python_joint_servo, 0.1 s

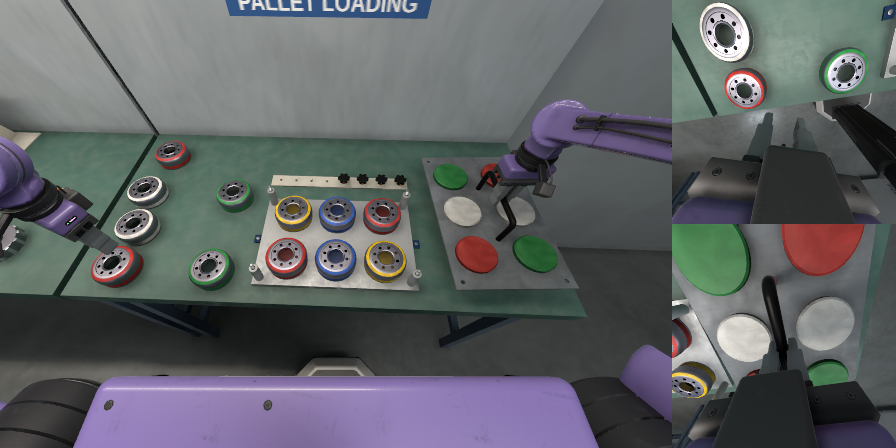R joints 139 49 18 92 -37 -74 35, 523 -405 140, -1 0 -100, 1 -100 0, 14. L joints 148 107 47 118 -43 -139 47, 370 468 192, 0 0 -100, -38 -92 0, 32. Torso joints 805. Base. Head 0 57. Camera 123 -2 648, 54 0 -84, 0 -100 0
right.servo_j([2.421, 0.849, 0.319, 1.601, -0.641, -1.287, 0.613])
right.gripper.move(0.014)
left.servo_j([2.591, 1.861, 0.812, 2.058, -0.751, -2.433, 0.823])
left.gripper.move(0.032)
torso.move(0.805)
base.move(0.000, 0.000, 0.000)
head.move(0.001, 0.999)

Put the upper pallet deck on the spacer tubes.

right.servo_j([2.514, 0.842, 0.330, 1.639, -0.597, -1.371, 0.624])
right.gripper.move(0.001)
left.servo_j([2.588, 1.872, 0.820, 2.060, -0.750, -2.442, 0.821])
